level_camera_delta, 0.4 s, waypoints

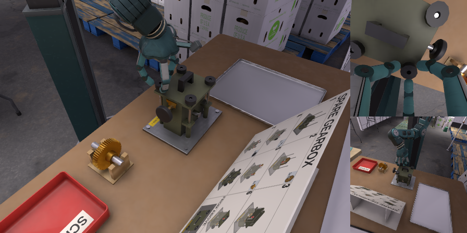R -38 401 538, 0 100 0, -67 0 -74, 35, tips 0 -26 151, 22 13 152, -22 13 152. Base. Camera 571, 1 70 71, 100 -1 0

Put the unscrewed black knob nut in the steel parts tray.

R499497500500556500503t500499501i502501500m499500501 B500500500
